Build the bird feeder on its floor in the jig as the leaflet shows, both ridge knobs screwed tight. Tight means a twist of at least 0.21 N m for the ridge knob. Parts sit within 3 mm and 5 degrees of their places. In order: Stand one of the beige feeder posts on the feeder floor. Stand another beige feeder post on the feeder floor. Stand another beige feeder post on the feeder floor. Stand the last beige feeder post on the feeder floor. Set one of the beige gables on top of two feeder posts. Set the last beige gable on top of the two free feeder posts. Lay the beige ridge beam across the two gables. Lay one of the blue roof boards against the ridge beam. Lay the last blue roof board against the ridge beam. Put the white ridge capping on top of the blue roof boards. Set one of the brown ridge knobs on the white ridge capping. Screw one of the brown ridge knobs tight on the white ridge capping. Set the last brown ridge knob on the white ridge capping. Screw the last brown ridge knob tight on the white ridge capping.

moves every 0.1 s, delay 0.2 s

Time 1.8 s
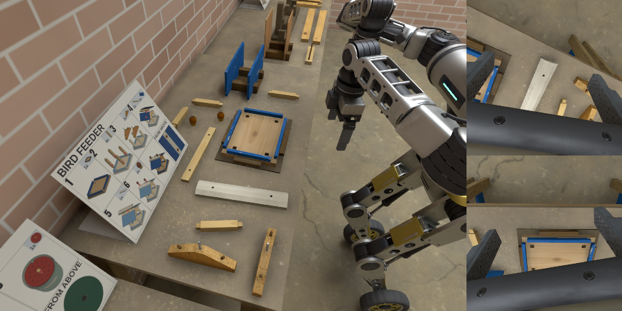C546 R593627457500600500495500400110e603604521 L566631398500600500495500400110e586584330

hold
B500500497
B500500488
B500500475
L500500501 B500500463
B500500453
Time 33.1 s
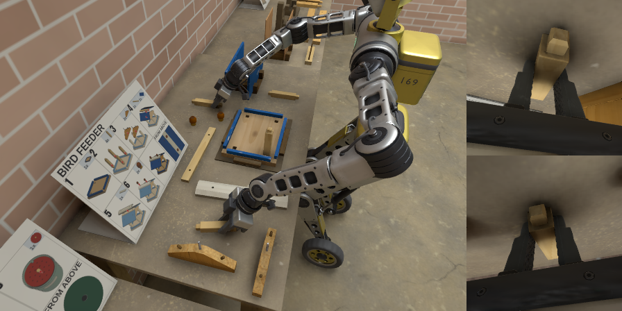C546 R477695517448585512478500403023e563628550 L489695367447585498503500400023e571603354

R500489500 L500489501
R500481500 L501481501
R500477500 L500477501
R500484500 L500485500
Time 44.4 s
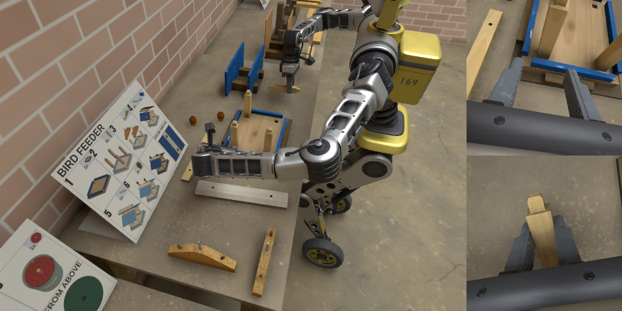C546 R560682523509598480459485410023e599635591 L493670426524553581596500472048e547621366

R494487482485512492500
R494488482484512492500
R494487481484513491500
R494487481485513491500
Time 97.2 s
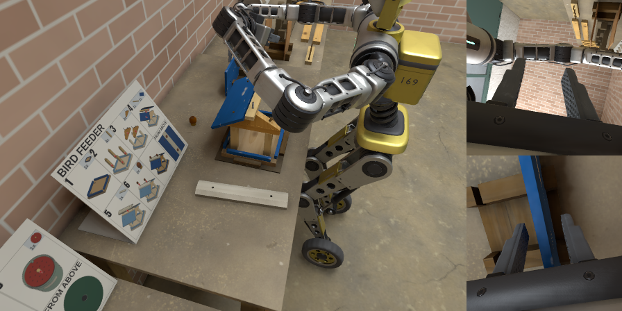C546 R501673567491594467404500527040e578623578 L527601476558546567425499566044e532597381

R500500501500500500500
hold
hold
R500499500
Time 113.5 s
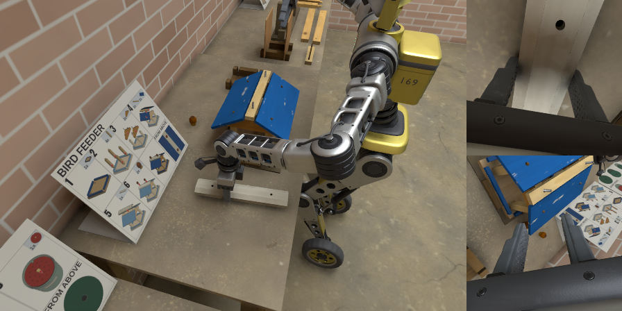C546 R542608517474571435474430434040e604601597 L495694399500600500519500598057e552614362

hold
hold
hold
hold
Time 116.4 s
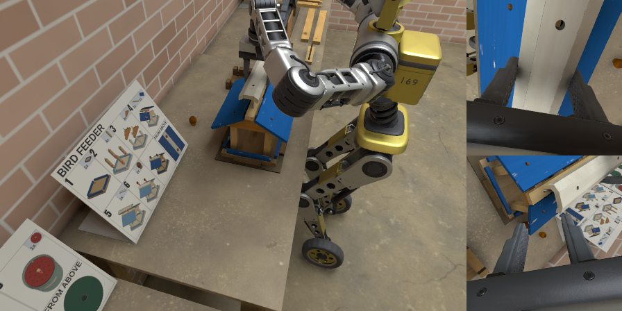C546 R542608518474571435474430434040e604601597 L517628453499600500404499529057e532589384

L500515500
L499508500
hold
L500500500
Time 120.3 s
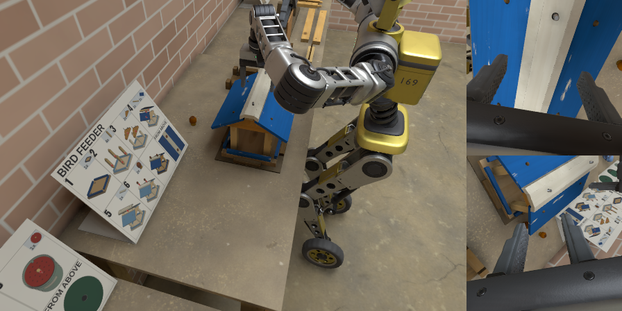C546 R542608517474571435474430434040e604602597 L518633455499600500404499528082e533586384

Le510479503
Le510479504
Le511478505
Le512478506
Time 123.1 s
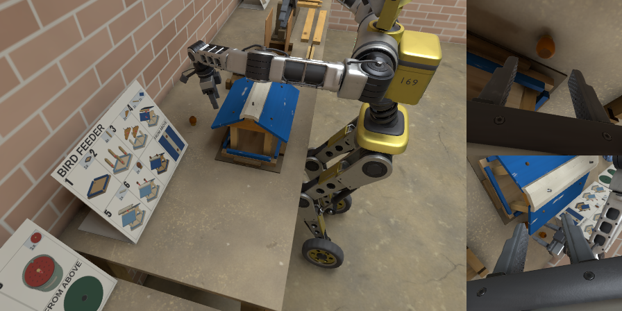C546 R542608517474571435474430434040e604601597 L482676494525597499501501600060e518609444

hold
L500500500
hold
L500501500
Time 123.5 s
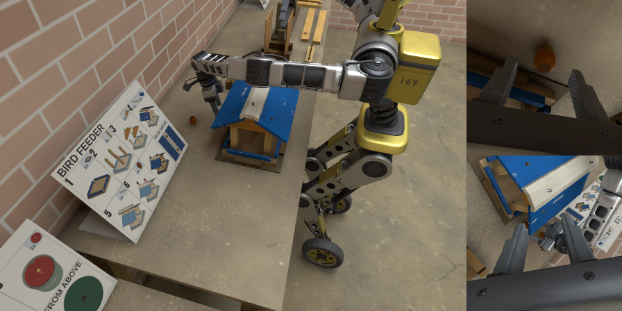C546 R542608517474571435474430434040e604601597 L484685494524597499504500600060e519612444

L502508500500501500500
L505516500
L505519500
L504517500
L504513500
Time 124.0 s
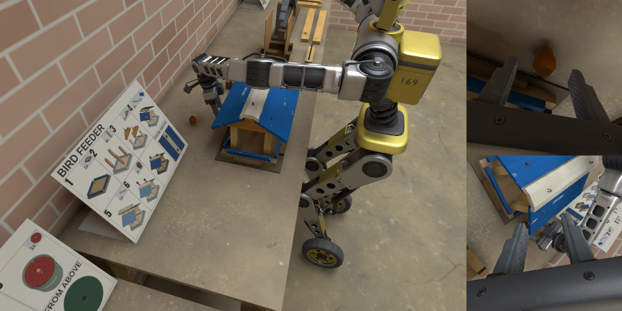C546 R542608517474571435474430434040e604602597 L485688494524597499505500600060e519614444

L503510500
L501505500
L500502500
hold
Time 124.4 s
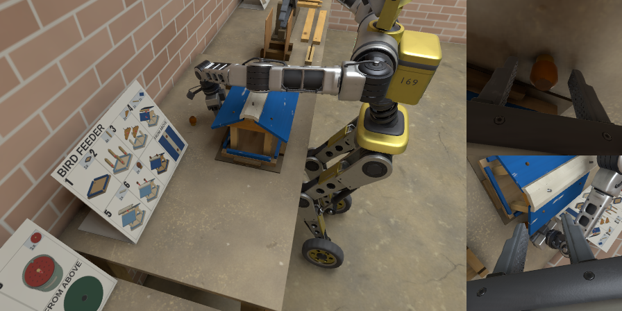C546 R542608517474571435474430434040e604601597 L486695494524597499505500600060e519617444

L500500500500500500460
L500500500500500500460
L500500500500500500460
L500500500500500500471
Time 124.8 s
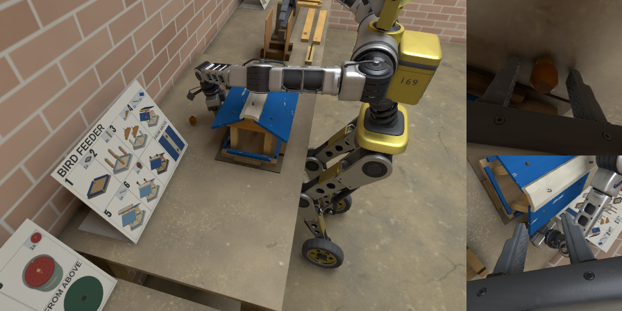C546 R542608517474571435474430434040e604601597 L486695494524597499505500600040e519617444

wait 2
L500497500
L500492500
L500485500e498487498
L500477500
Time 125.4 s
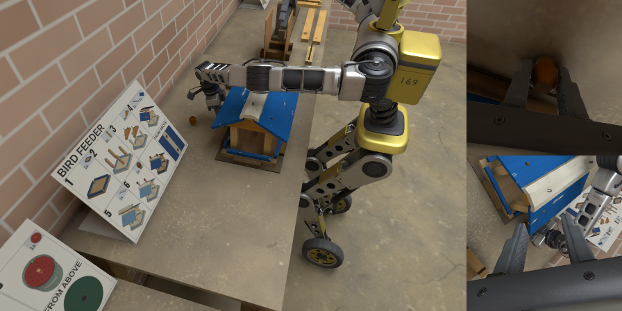C546 R542608517474571435474430434040e604601597 L487694494524597499505500600029e519617444

L500479500
L500490500
L500498500
hold
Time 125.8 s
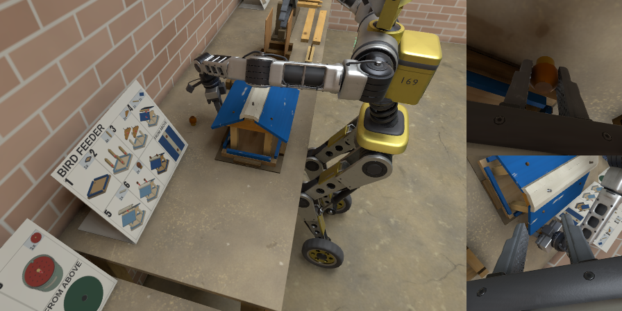C546 R542608517474571435474430434040e604601597 L487686494524597499505500600029e518611443

hold
L500491500
L499481500
L500472500
L501466500
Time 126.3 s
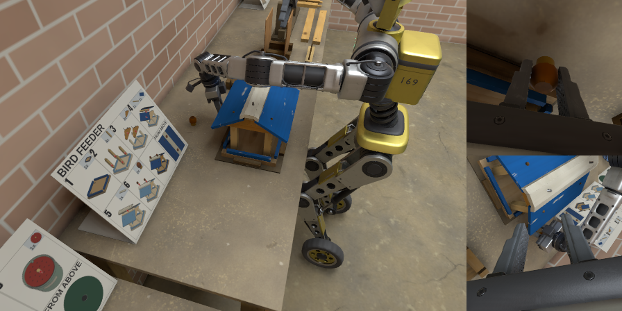C546 R542608517474571435474430434040e604601597 L487685494524597499505500600029e518610442

L501459500500499500500
L501453500500496500500
L503451500500492500500
L506451499500488500500
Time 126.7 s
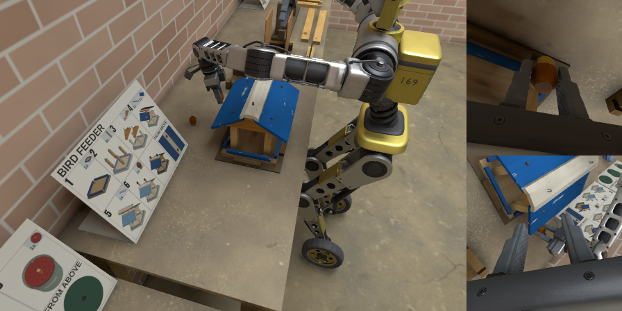C546 R542608517474571435474430434040e604601597 L487670494524597499504500600029e518602439

L510452499499485499500
L515453499500483499500
L521455498500482500500e508470479
L527459496500482500500e510470476
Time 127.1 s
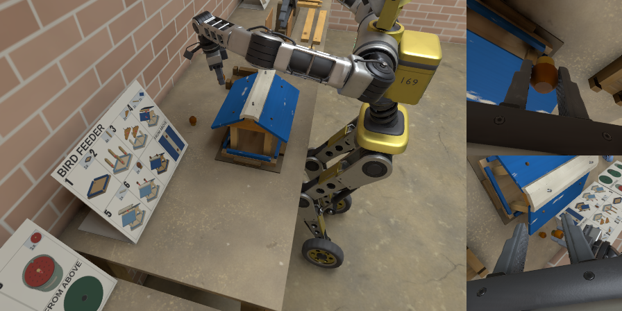C546 R542608517474571435474430434040e604601597 L489648494524597503487500599029e519590434

L534465495500482499500e511473474
L539470495500482499500
L542477494500482499500
L544484493500483499500
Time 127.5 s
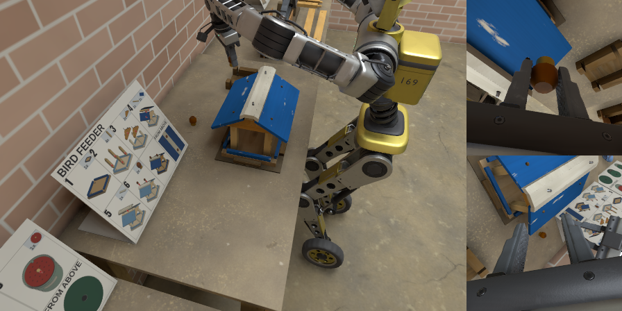C546 R542608517474571435474429434040e604602597 L501630492522597510460500592029e523577423

L543493493500485500500
L538501494500488500500
L527512496500492499500
L515521498500495499500
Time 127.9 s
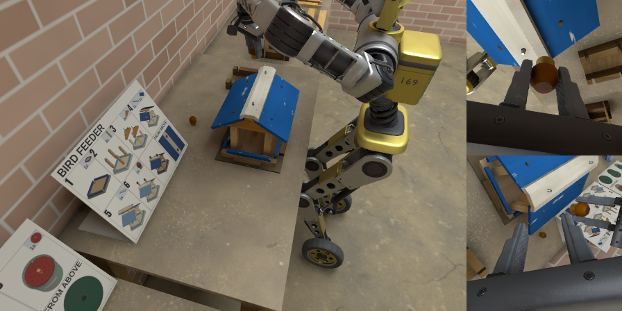C546 R542608517474571435474429434040e604602597 L520623489518597515438499578029e529569412

L506523499500497499500
L502520499
L500511500
hold
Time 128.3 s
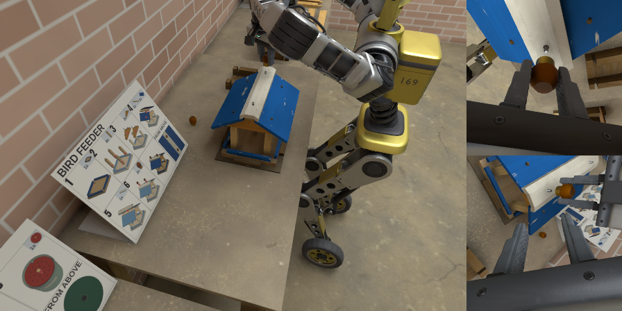C546 R542608517474571435474430434040e604602597 L528630488517597517431500572029e530569408

L500500500
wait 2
L499501499
L498502499
L499504500
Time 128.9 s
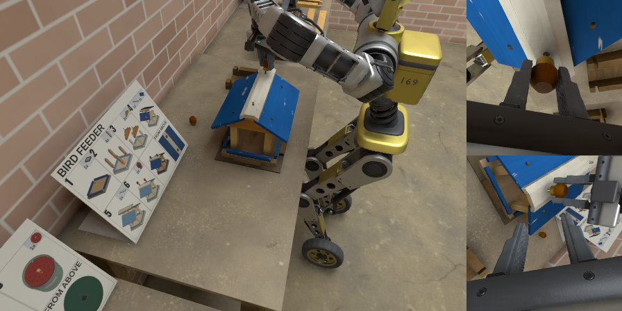C546 R542608517474571435474430434040e604601597 L528633488518597517431500572029e529571408

L500505500
L500506500500500501500
L500505500
hold
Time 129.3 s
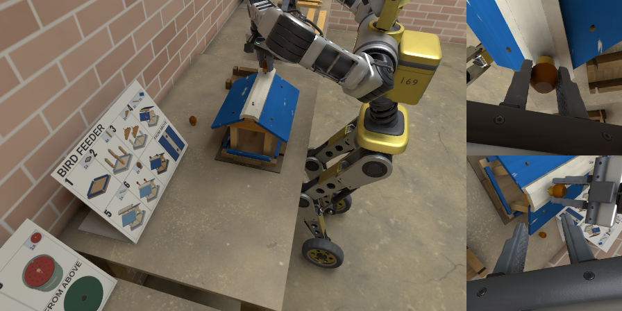C546 R542608517474571435474430434040e604601597 L528635488518597517431500572029e529571408

hold
L500500500
hold
L500500500500500500521
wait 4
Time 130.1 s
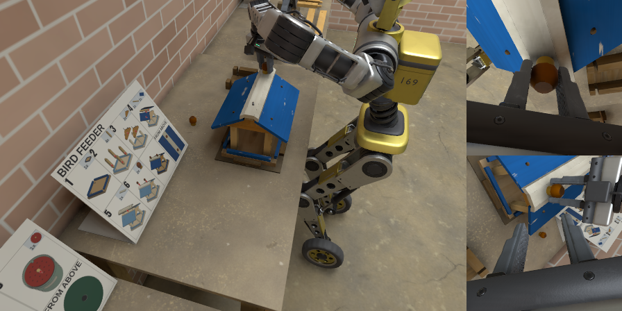C546 R542608517474571435474430434040e604601597 L528636488517597517431500572029e529572408

hold
R499500499500499500512 L500498500
R496501491505494501500 L498488498
R492502482510488502500 L494476496500501500500
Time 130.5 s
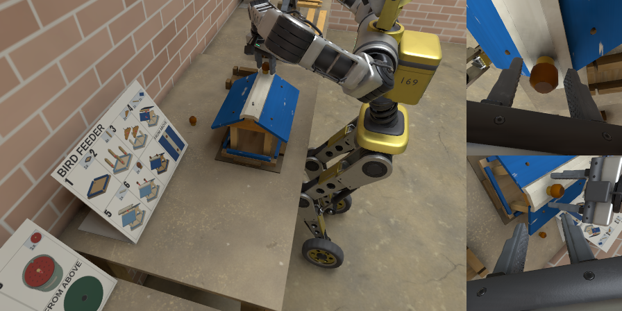C546 R542608517474571435474430434040e604601597 L528636488517597517431500572050e529571408

R490502476513483502500 L488470493500504501500e507491496
R490503476514480502500 L481472492500508503510
R491503478515480503500 L468492494499514506500
R491503479515480503500 L456515496499519508500
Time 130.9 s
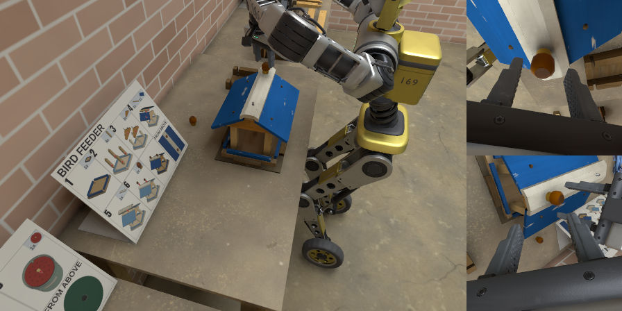C546 R539609511483578440488438422052e592598591 L525627486517597516433499574050e531569407

R490503480515480503500 L452529497499522509500
R490503480515480503500 L453534498499523510500
R491504481515480504500 L455536499499525511500
R490505481515480504500 L455537499499526511500
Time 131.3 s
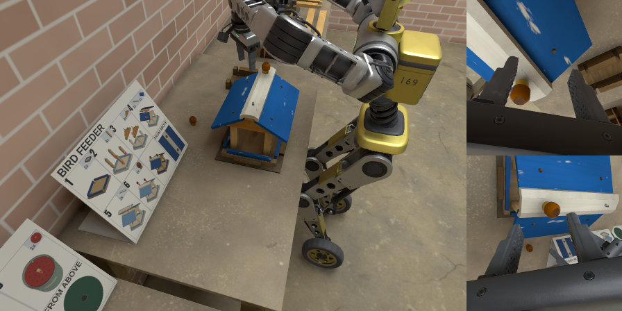C546 R535610501496590457516458411052e578591577 L508630484510599512455494589060e527573410

R489507481515481503500 L456538500499526511500
R489509482515481503500 L457538500499526511500
R491515484515480503500 L457539500499526511500e492521512
R493521487514482503500 L458540501499525511500
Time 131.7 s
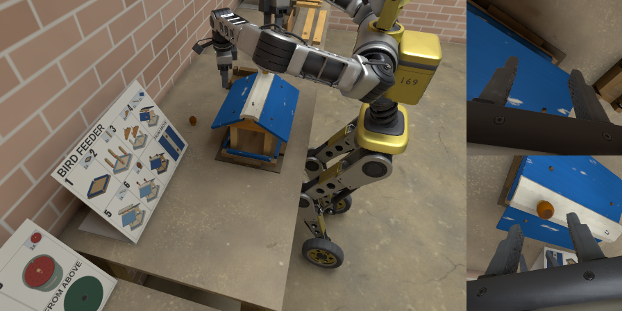C546 R530613493501598478545480413052e568585560 L488646484499600508493492599060e522583415

R496524493509488502500e495501485 L461541503499524511500
R499523498505493501500e497504496 L464542504500522510500
R500515501 L470540504500519509500
L477538504500515507500
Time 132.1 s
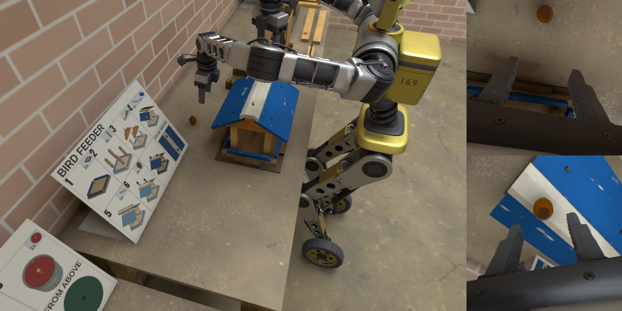C546 R527621487501600498567498426052e564584548 L470663484487599509532495595060e518593421

R500500500500500501500 L485534504500510505500
L492529504
R500500500500500500500 L496517503500501501500
R500500500
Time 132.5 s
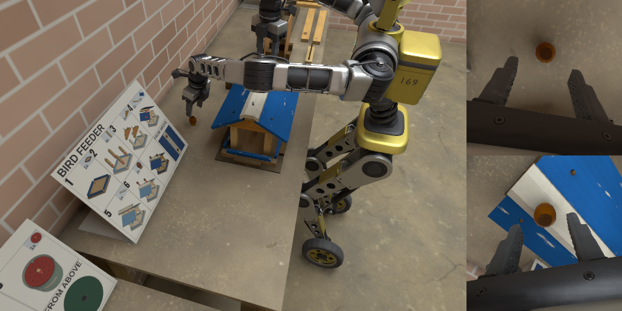C546 R527625487500600500569500428052e564586548 L460680485480597513553500585060e516605426

hold
hold
R500509499 L499510501
R500519499 L498519502
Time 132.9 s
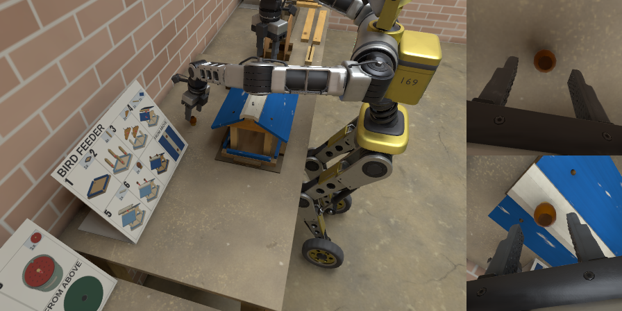C546 R527625487500600500569500428052e564585548 L459684486479597513554500584060e516608428

R500521500 L497521503
R500518500 L497517503
R501514500 L498514502
R500511500 L498511502
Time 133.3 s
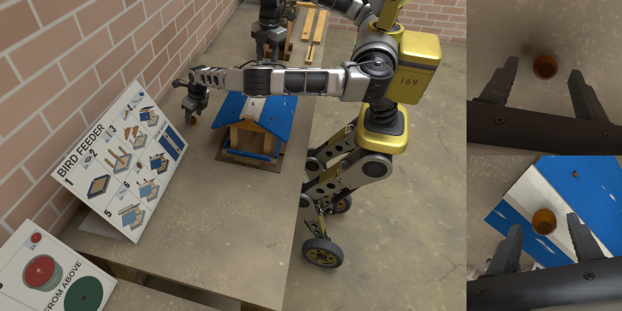C546 R527631487500600500569500428052e563589549 L458691487479597513554500584060e516612431

R500506500 L499506501
L500502500
hold
R500499500500500500460 L500500500501500500460
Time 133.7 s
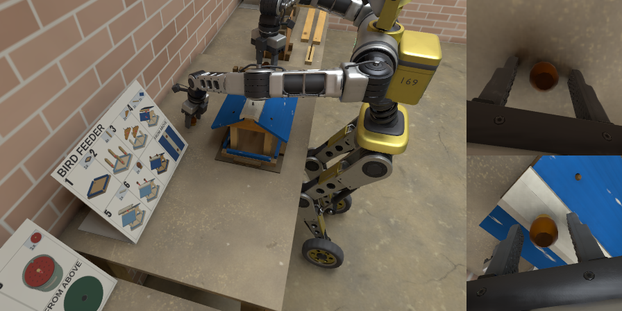C546 R527636487500600500569500428052e562591549 L457695487479597513554500584060e517616434

R500499500500500500460 L500500500501500500460
R500500500500500500460 L500500500500500500460
R500500500500500500490 L500500500500500500471
R500500500500500500490 L500499500
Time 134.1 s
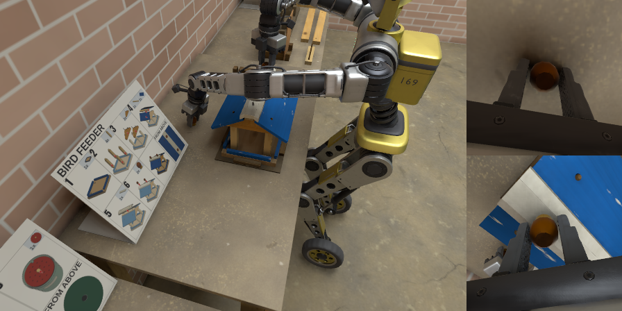C546 R527636487500600500569500428029e562591549 L457695487479597514554500584029e517616433

R500500500500500500490 L500494500
L499488500
L500482500
L501478501
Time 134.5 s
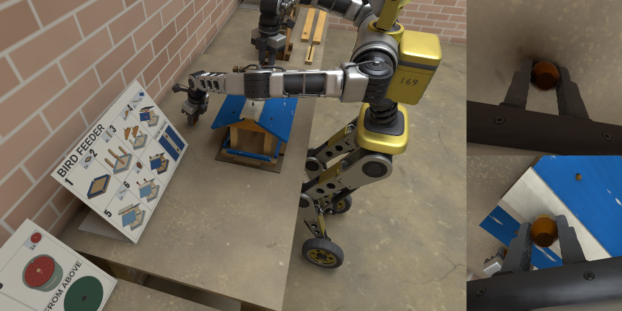C546 R527636487500600500569500428029e562591549 L457694488479597514554500584029e517615433

L500484501
L500495500
hold
hold
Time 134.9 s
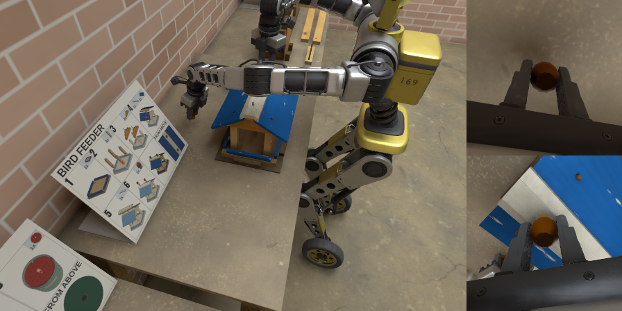C546 R527636487500600500569500428029e562591549 L457687488479597514554500584029e516611431

L500486500
L500470500
L501459499
L502456498500498500500
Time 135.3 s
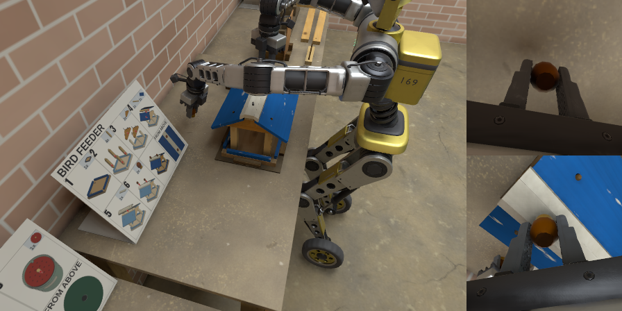C546 R527636487500600500569500428029e562591549 L457683488479597514554500584029e516609431

L502452498500491500500
L503450497500485499500e505469498
L505449496500480499500
L506448494499477500500
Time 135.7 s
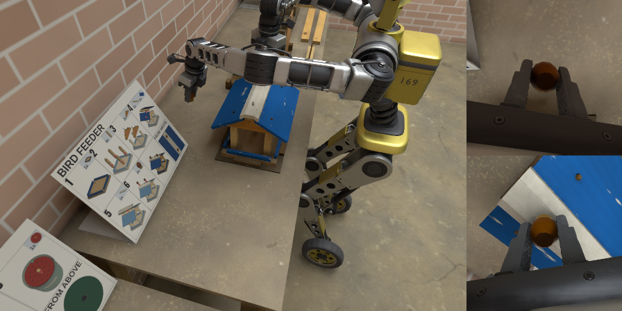C546 R527636487500600500569500428029e562591549 L458665487478597513549500587029e517599427

L508449492499476500500
L509450491500475499500
L512451488500473499500
L516453486500472499500
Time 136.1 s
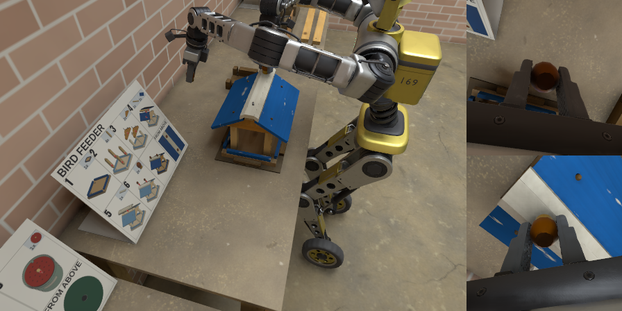C546 R527636487500600500569500428029e562591549 L461640484475597503512500599029e520585426

L520456483500472500500
L524459480500471500500
L529463476500471499500
L533469473500471499500e517476481
